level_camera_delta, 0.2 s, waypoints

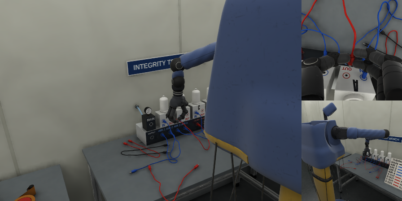R 129 637 1428, -4 100 5, -84 -1 -54, 5, tips 0 -15 158, 15 13 159, -15 13 160. Base. Camera 799, -2 32 95, 100 6 0

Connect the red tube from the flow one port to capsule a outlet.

R490511521502502500495t500518488i500485492m500484491 B500500500
